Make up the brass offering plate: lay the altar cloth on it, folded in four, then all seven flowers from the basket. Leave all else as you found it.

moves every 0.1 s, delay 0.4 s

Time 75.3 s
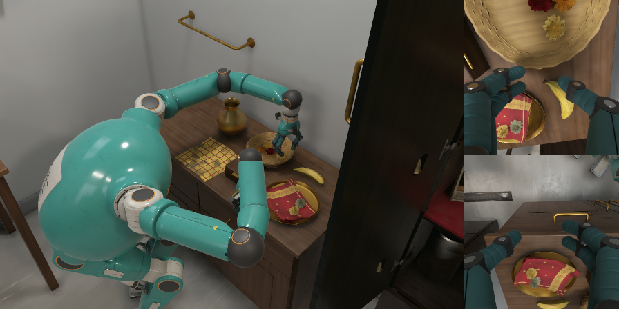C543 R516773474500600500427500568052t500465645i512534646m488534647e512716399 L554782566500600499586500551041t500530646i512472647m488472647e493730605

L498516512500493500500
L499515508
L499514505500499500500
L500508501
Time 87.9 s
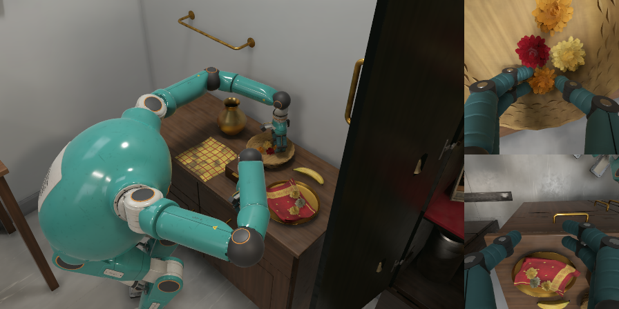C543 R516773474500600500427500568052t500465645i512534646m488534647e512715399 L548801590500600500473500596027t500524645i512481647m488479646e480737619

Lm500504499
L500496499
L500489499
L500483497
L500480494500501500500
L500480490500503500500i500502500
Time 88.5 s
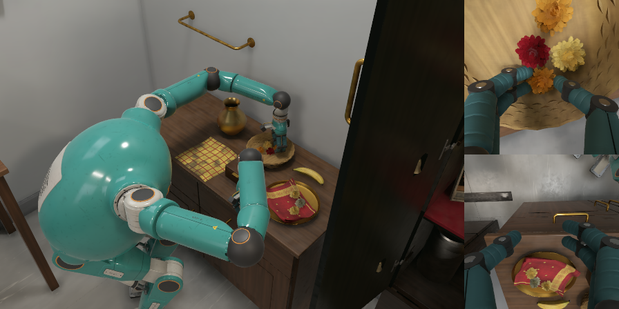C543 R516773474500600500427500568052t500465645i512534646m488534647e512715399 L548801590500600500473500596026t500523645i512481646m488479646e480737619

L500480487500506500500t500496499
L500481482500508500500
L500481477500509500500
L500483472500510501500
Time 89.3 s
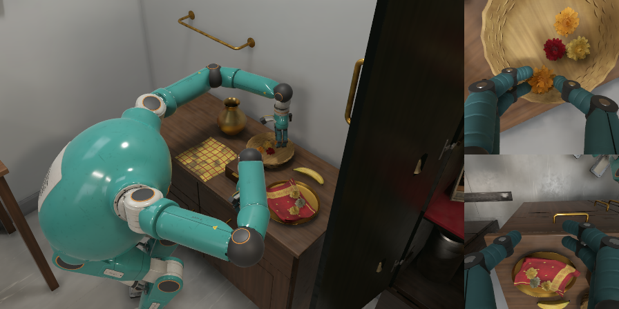C543 R516773474500600500427500568052t500465645i512534646m488534647e512715399 L549785579500600500486500599026t500523645i512481647m488479646e483732616

L500497460500509500500
L500500459500509500500
L500504459500509500500
L500507461500509500500
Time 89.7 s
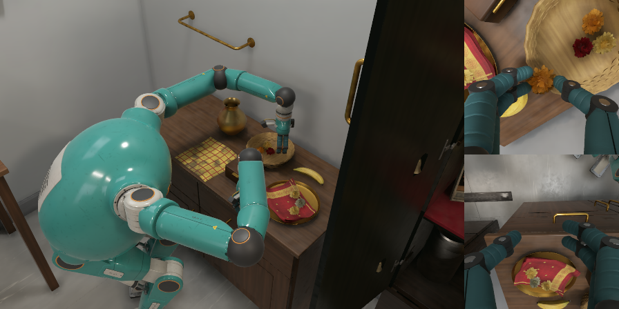C543 R516773474500600500427500568052t500465645i512534646m488534647e512715399 L549781564500600500500500600026t500523645i512481647m488479646e489730610

L500510463499509500500
L500513466499509500500
L500515470500509499500
L499517476500509499500
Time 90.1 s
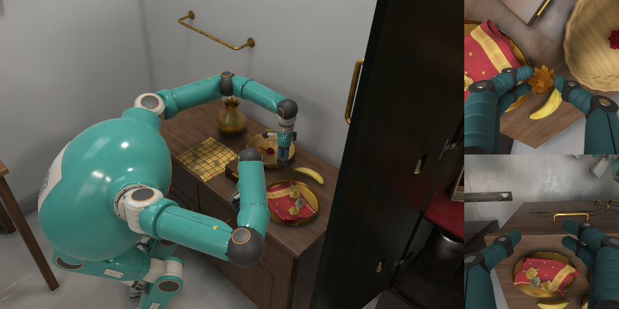C543 R516773474500600500427500568052t500465645i512534646m488534647e512715399 L549781548500600500512500599026t500523645i512481647m488479646e496731600

L500518481500509500500
L500519485500507500500
L500520488500504500500
L500519492499502500500
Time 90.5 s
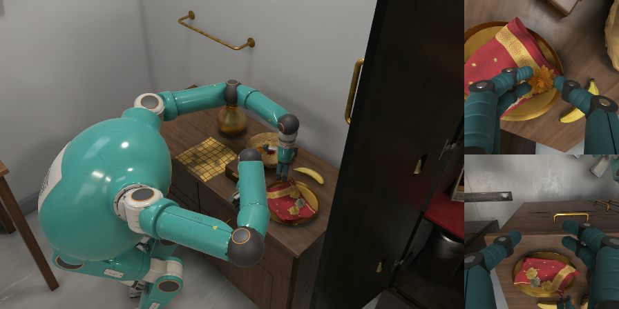C543 R516773474500600500427500568052t500465645i512534646m488534647e512715399 L550787532500600500527500596026t500523645i512481647m488479646e502734590

L500518496
L499514499
hold
L500501500
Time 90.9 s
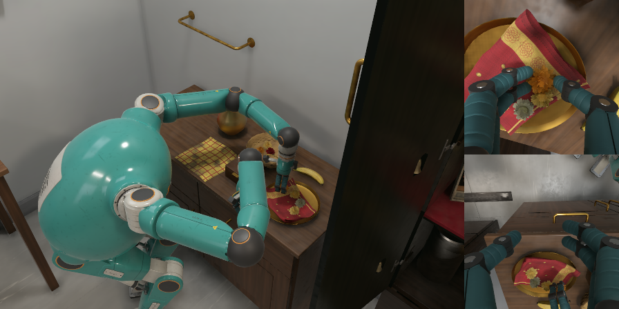C543 R516773474500600500427500568052t500465645i512534646m488534647e512715399 L550795526500600500535500594026t500523645i512481647m488479646e504738585

hold
hold
L500500500501500500500t500498500i500501500m500502500
Lt500499500i500501500m500501500
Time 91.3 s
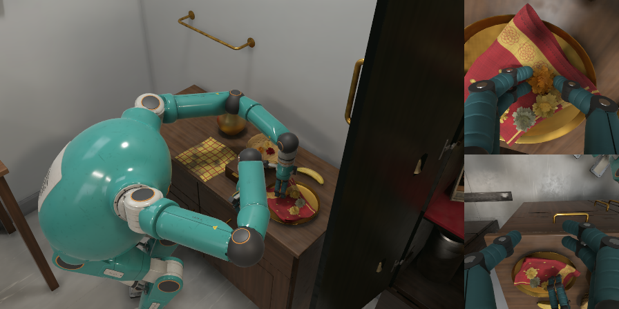C543 R516773474500600500427500568052t500465645i512534646m488534647e512715399 L550800525500600499536501593026t500523645i512481647m488479646e504741584

Lt500502500i500498500m500498500
Lt500503500i500497500m500497500
Lt500504500i500495500m500496500
Lt500505500i500492500m500494500
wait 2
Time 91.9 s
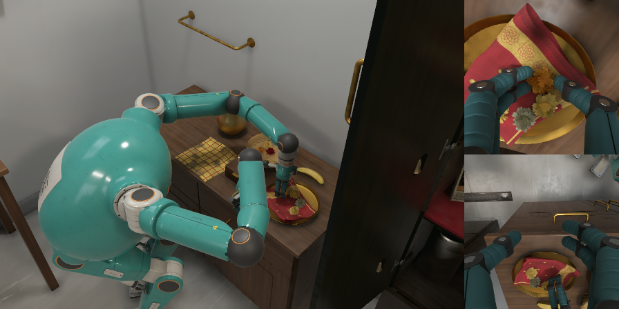C543 R516773474500600500427500568052t500465645i512534646m488534647e512715399 L550800525500600500536500593028t500524646i512481647m488479647e504741584

hold
hold
hold
hold
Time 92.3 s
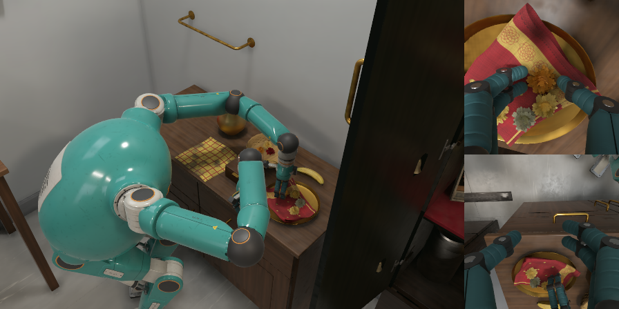C543 R516773474500600500427500568052t500465645i512534646m488534647e512715399 L550800525500600500536500593039t500529646i512474647m488473647e504741584

L500492501
L500484502
L499480505
L499480508500501500500
L498481514500503500500
L497481519500503500500
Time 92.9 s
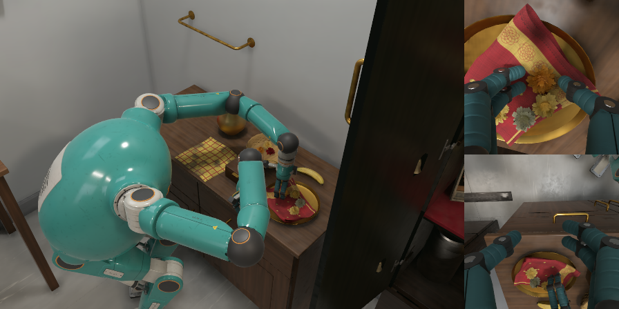C543 R516773474500600500427500568052t500465645i512534646m488534647e512715399 L550799525500600500536500593041t500530646i512472647m488472647e504741584

L497482524500503500500
L496483527500504500500
L496485531500504500500e488488524
L496488535500503501500
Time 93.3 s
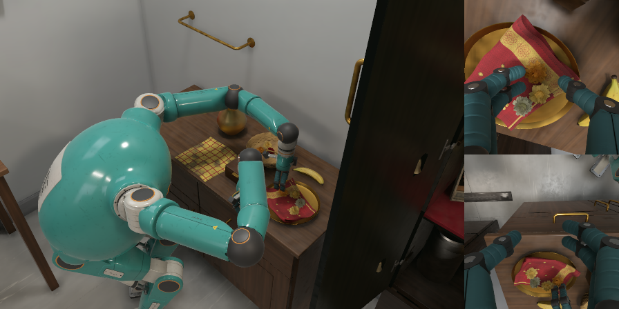C543 R516773474500600500427500568052t500465645i512534646m488534647e512715399 L549790529500600500538500593041t500530646i512472647m488472647e503736588

L496491538500503501500
L495495541500503500500
L495498541500504500500
L494501541500504500500
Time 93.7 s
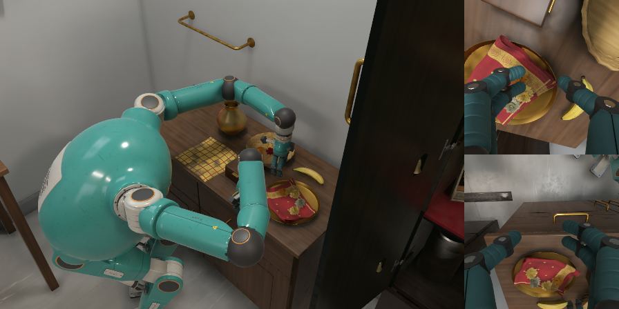C543 R516773474500600500427500568052t500465645i512534646m488534647e512715399 L547783540501600500542500591041t500530646i512472647m488472647e498732597

L495505539500503500500
L496507536500503500500
L497509533500503501500
L497511530501504500500
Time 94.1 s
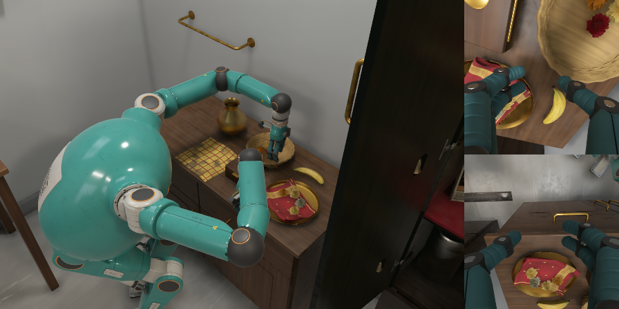C543 R516773474500600500427500568052t500465645i512534646m488534647e512715399 L545780558500600499547500588041t500530646i512472647m488472647e490730609

L497513525501504500500
L497515521500503500500
L498516516500502500500
L499516511
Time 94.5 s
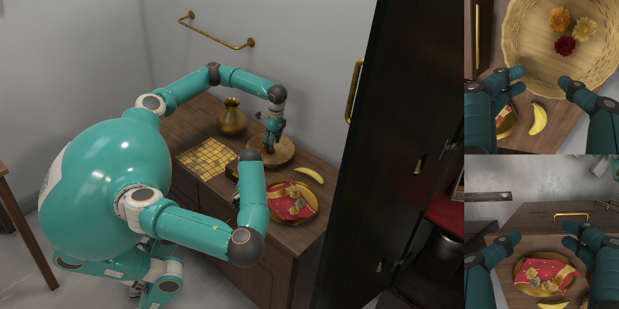C543 R516773474500600500427500568052t500465645i512534646m488534647e512715399 L542783573500600499551501586041t500530646i512472647m488472647e482730617

L499515506500501500500
L499513503
L500508501
L500503500
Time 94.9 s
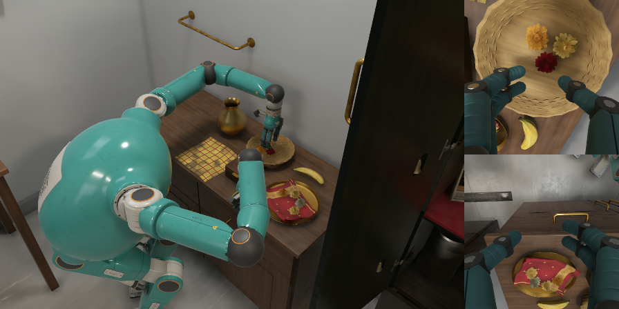C543 R516773474500600500427500568052t500465645i512534646m488534647e512715399 L541789583500600500555500583041t500530646i512472647m488472647e477732621

hold
hold
L500503500
L500507500
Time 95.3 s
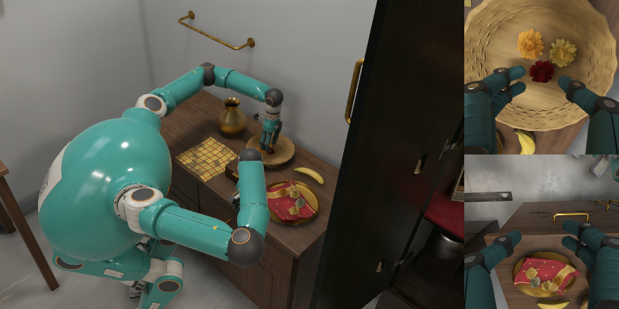C543 R516773474500600500427500568052t500465645i512534646m488534647e512715399 L541795585500600500556500583041t500530646i512472647m488472647e476734622

L500511500
L500513500
L499512500
L499510500e500500500
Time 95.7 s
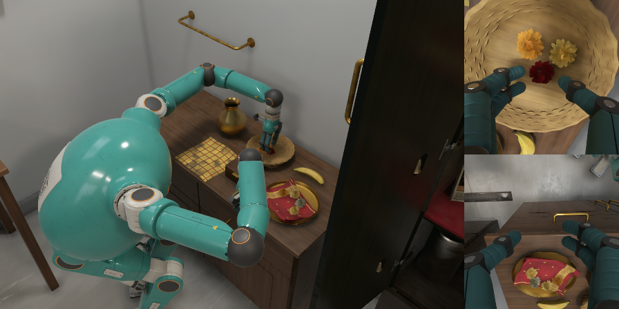C543 R516773474500600500427500568052t500465645i512534646m488534647e512715399 L541796585500600500556500583041t500530646i512472647m488472647e476734622

hold
L500501500
hold
hold
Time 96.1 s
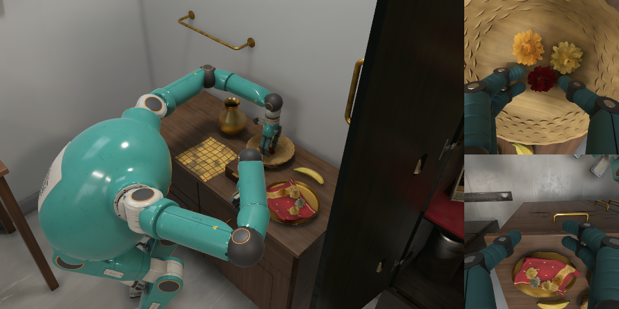C543 R516773474500600500427500568052t500465645i512534646m488534647e512715399 L540801585500600500556500583041t500530646i512472647m488472647e476736622

Lt500495500i500506500m500505500
hold
Lt500495500m500505500
Lt500495500i500506500m500505500
Lt500495500i500506500m500505500
Lt500495500i500506500m500505500
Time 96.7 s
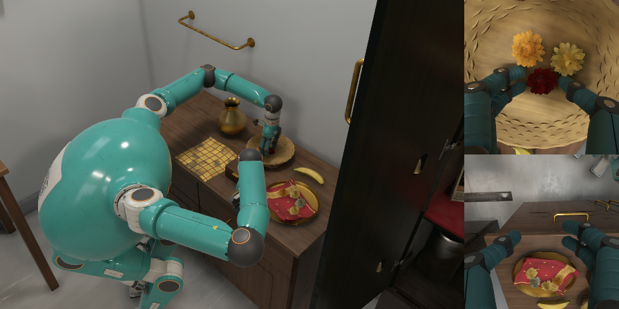C543 R516773474500600500427500568052t500465645i512534646m488534647e512715399 L540801585500600500556500583040t500529646i512473647m488472647e476735622

Lt500497499i500502499m500502499
Lt500495498i500503498m500503498
hold
Lt500493498i500505499m500505499
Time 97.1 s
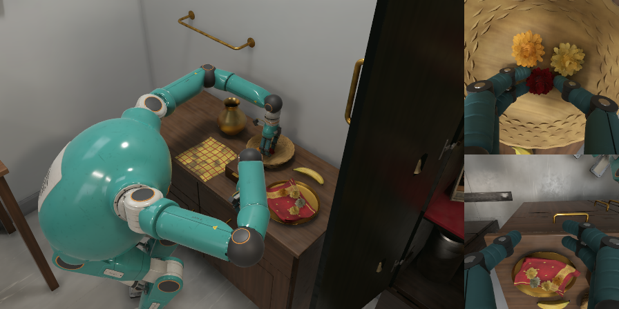C543 R516773474500600500427500568052t500465645i512534646m488534647e512715399 L540801585500600500556500583028t500524646i512479647m488478647e476735622

hold
hold
L500492499
L500485498
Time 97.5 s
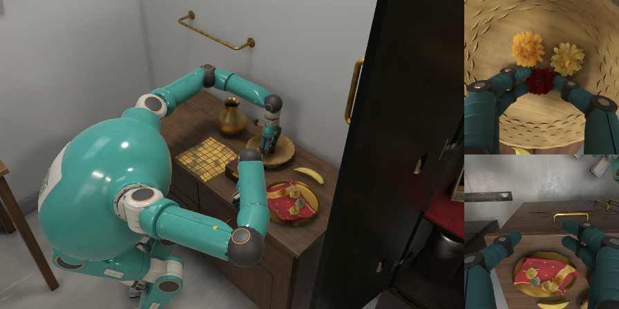C543 R516773474500600500427500568052t500465645i512534646m488534647e512715399 L540801585500600500556500583027t500523646i512479647m488478646e476735622

L501480495
L502480492500501500500
L503479487500505500500
L503480482500507500500
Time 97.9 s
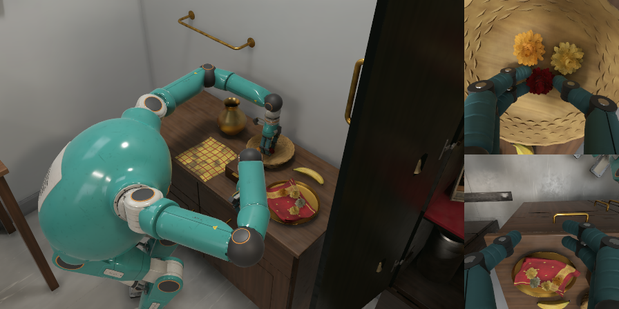C543 R516773474500600500427500568052t500465645i512534646m488534647e512715399 L540799584500600500556500583027t500523646i512479647m488479647e476735622

L504481477500508500500
L504483473500508500500
L505485468500508500500
L507487464500508500500
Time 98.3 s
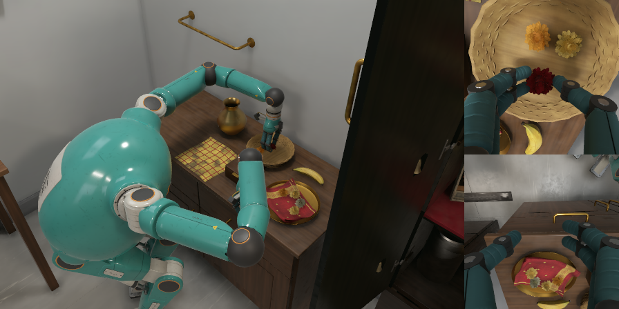C543 R516773474500600500427500568052t500465645i512534646m488534647e512715399 L541790580500600500560500580027t500523646i512479647m488479647e477732621

L507490460500508500500
L507493457500508500500
L507496456500508500500
L508499456500508500500
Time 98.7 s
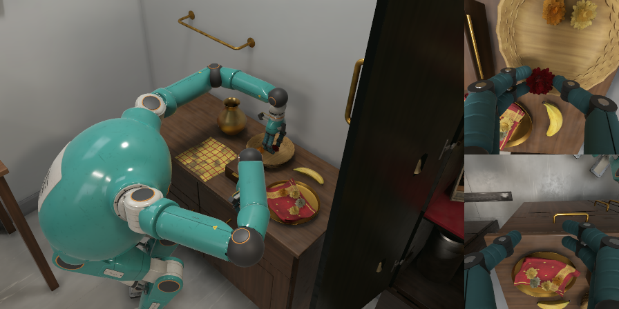C543 R516773474500600500427500568052t500465645i512534646m488534647e512715399 L543783567500600500569500573027t500523646i512479647m488479647e484731615

L508502455500509500500e520499467
L508505455500509500500
L507508458500508500500
L507511463500508499500
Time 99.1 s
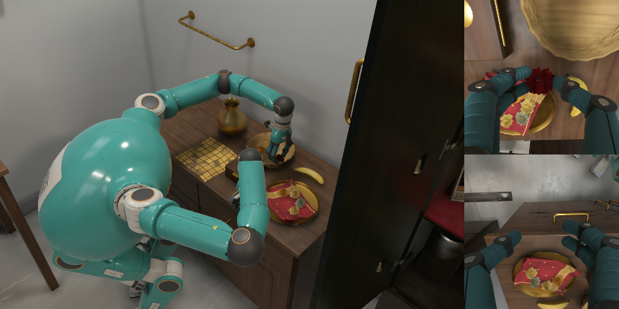C543 R516773474500600500427500568052t500465645i512534646m488534647e512715399 L547781549500600500577500564027t500523646i512479647m488479647e494731604

L506514467499508499500
L505515470499508500500
L504517476500508500500
L503518480500508499500
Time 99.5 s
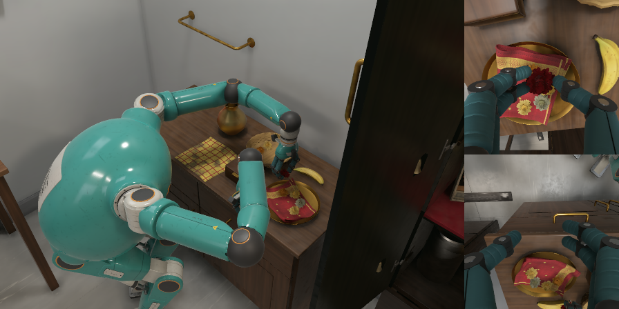C543 R516773474500600500427500568052t500465645i512534646m488534647e512715399 L551783531499600500585500553027t500523646i512479647m488479647e502732589

L502519485500505499500
L502519490500502500500
L502519494
L501517497
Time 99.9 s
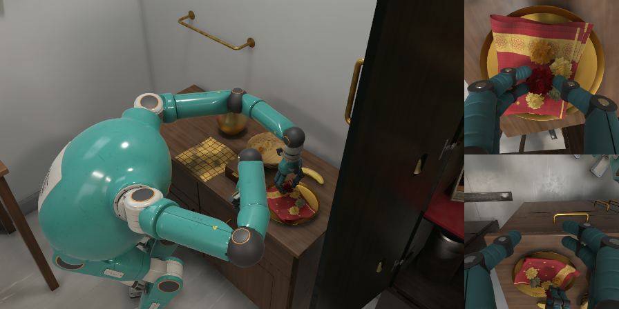C543 R516773474500600500427500568052t500465645i512534646m488534647e512715399 L553790519500600500591500542027t500523646i512479647m488479647e506735578

L500509499
L500503500
hold
L500500500
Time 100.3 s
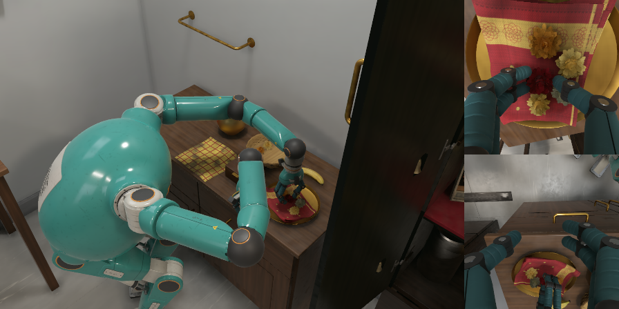C543 R516773474500600500427500568052t500465645i512534646m488534647e512715399 L554798515499600500592501539027t500523646i512479647m488479647e507739573

hold
hold
Lt500496499i500504499m500504499
Lt500499500i500501500m500501500
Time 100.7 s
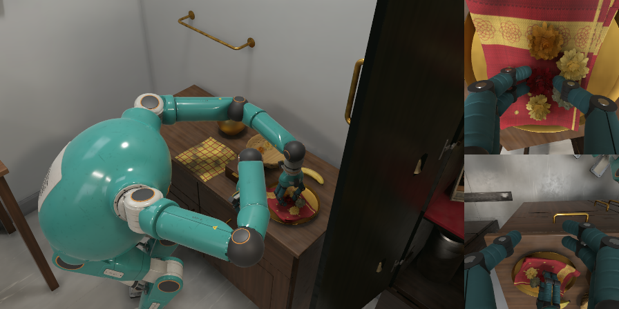C543 R516773474500600500427500568052t500465645i512534646m488534647e512715399 L554800514500600500592500540027t500523646i512479647m488479647e507741573

Lt500501500i500499500m500499500
Lt500502500i500498500m500498500
Lt500503500i500496500m500496500
Lt500504500i500495500m500495500
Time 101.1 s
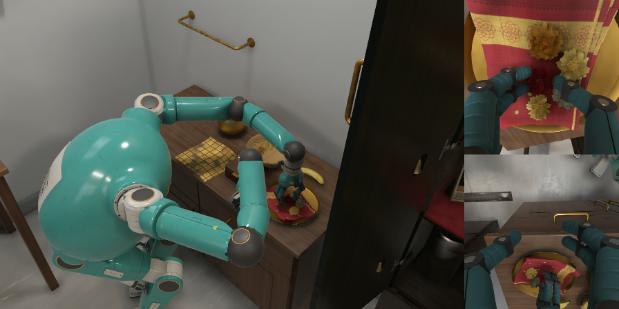C543 R516773474500600500427500568052t500465645i512534646m488534647e512715399 L554800514500600500592500540027t500523646i512479647m488479647e507741573

Lt500505500i500493500m500494500
Li500495499
Lm500498499
Li500499499
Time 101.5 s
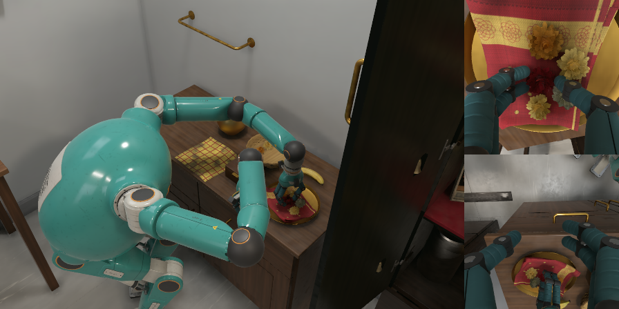C543 R516773474500600500427500568052t500465645i512534646m488534647e512715399 L554800514500600500592500540032t500526646i512477647m488476647e507741573

hold
hold
hold
hold
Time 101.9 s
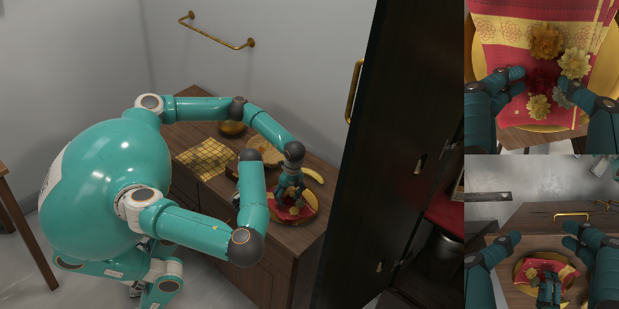C543 R516773474500600500427500568052t500465645i512534646m488534647e512715399 L554800514500600500592500540042t500530646i512471647m488471647e507741573

L500492501
L499485503
L498480506500498500500
L497480511500495500500
L495480516500489500500
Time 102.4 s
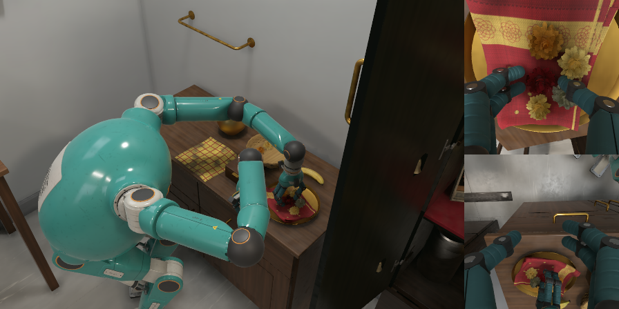C543 R516773474500600500427500568052t500465645i512534646m488534647e512715399 L554800514500600500592500540042t500530646i512471646m488471646e507741573

L493481522500484500500
L491482528500482500500
L489484533500482501500
L488486539500482501500
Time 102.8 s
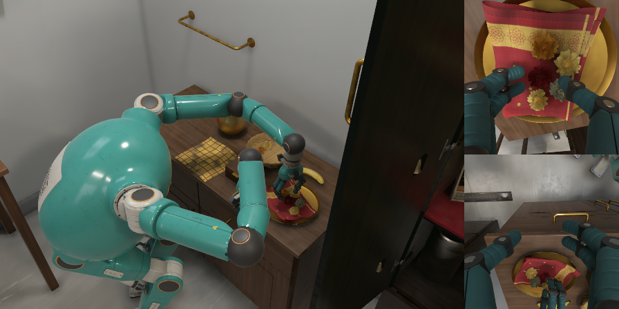C543 R516773474500600500427500568052t500465645i512534646m488534647e512715399 L553792517500600500590500543042t500530646i512471646m488471646e507737576

L487488543500482500500
L486491546500482500500
L485494548500482501500
L485498550500482501500
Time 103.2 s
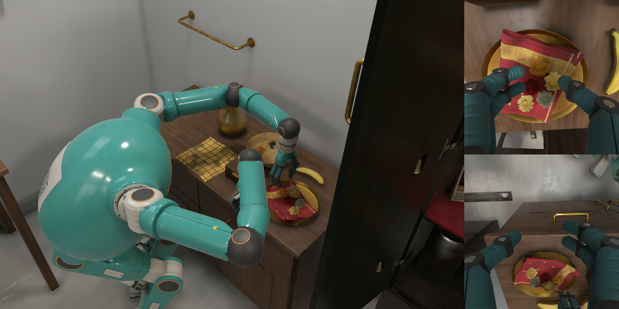C543 R516773474500600500427500568052t500465645i512534646m488534647e512715399 L550785527501600500579500561042t500530646i512471646m488471646e503733587

L485501550500482501500e470494537
L485504548500482501500e469492533
L485507545500482501500e468495530
L487509541501482500500
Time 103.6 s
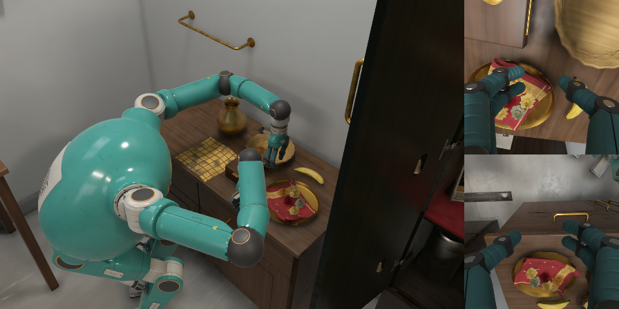C543 R516773474500600500427500568052t500465645i512534646m488534647e512715399 L543780548501600499557500582042t500530646i512471646m488471646e493731604

L488512536501482500500
L491513529500482500500
L493515525500482500500
L494516519500487500500
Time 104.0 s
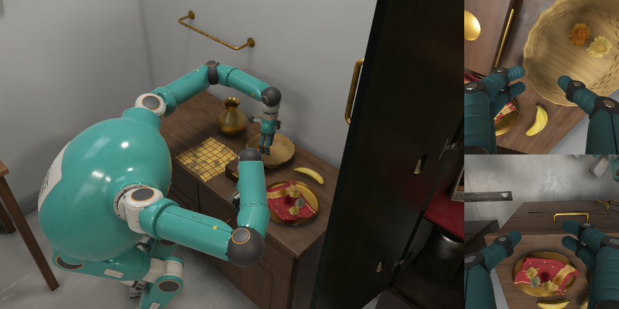C543 R516773474500600500427500568052t500465645i512534646m488534647e512715399 L536782569500600499532501595042t500530646i512471646m488471646e480729619

L496515513500492501500
L498515508
L499514504
L499508502
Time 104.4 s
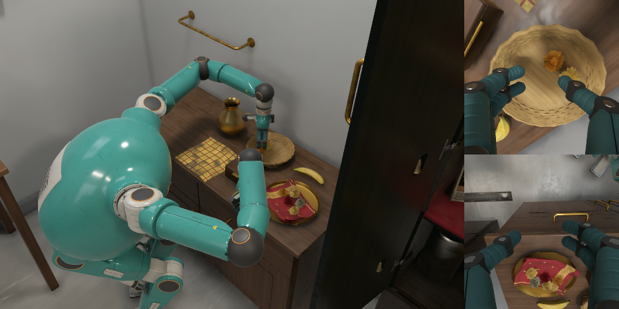C543 R516773474500600500427500568052t500465645i512534646m488534647e512715399 L531787582500600500505500600042t500530646i512471646m488471646e470729626

hold
L500500500
hold
hold
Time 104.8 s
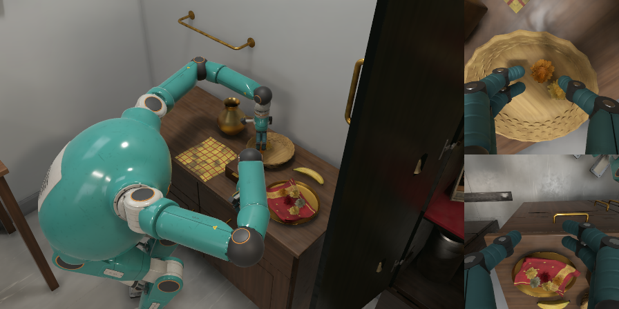C543 R516773474500600500427500568052t500465645i512534646m488534647e512715399 L530794586499600500498500600042t500530646i512471646m488471646e467730627

L500504500
L500508500
L500511500
L500512499
L500511499
L500509500
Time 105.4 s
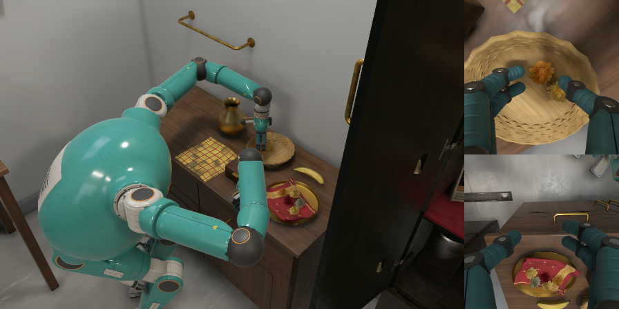C543 R516773474500600500427500568052t500465645i512534646m488534647e512715399 L530795586500600500498500600042t500530646i512471646m488471646e467731627

L500506501
hold
L500500500
hold
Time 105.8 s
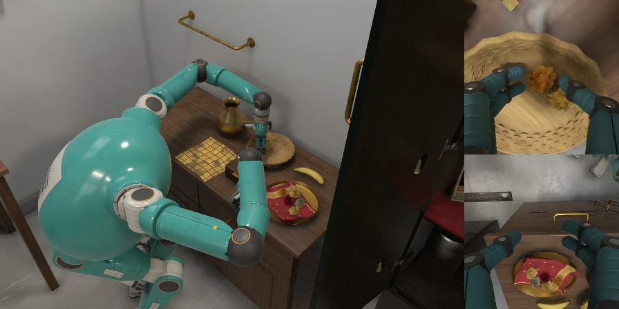C543 R516773474500600500427500568052t500465645i512534646m488534647e512715399 L530800586499600500498500600042t500530646i512471646m488471646e468733627

Lt500495499i500504500m500503500
Lt500494499m500504500
Li500504500
Lt500495500i500504500m500504500
Lt500496500i500504500m500504500
Lt500496500i500504500m500504500
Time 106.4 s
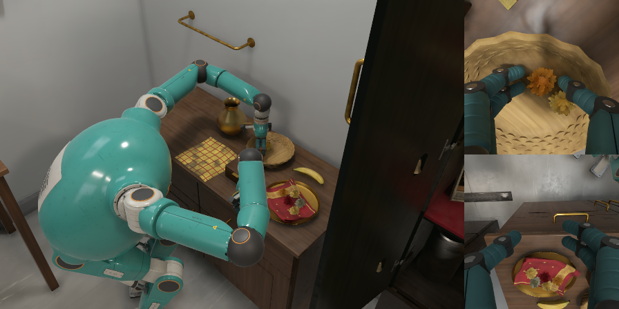C543 R516773474500600500427500568052t500465645i512534646m488534647e512715399 L530801586499600500498500600041t500529646i512472646m488472646e468733627

Lt500501500i500504500m500501500
Lt500499500i500500501
Lt500496499i500502500m500502500
Li500501499
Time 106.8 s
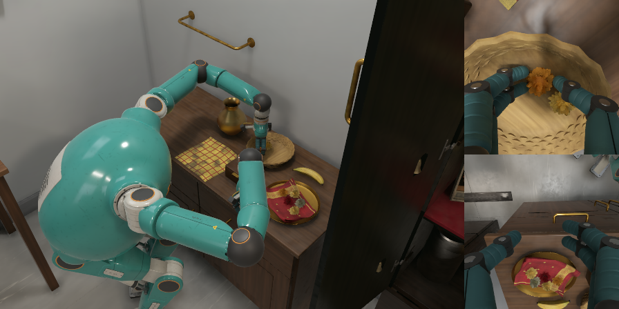C543 R516773474500600500427500568052t500465645i512534646m488534647e512715399 L530801586499600500498500600029t500523645i512477646m488476646e468733627

Li500502499
Lm500503499
hold
hold
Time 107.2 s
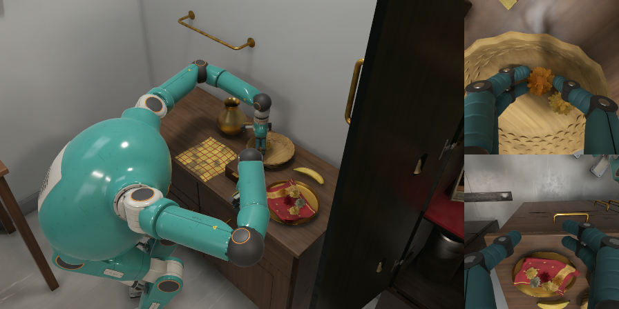C543 R516773474500600500427500568052t500465645i512534646m488534647e512715399 L530801586500600500498500600028t500523645i512478647m488477646e468733627

L500492499
L500485497
L502480494500501499500
L502480490500503500500
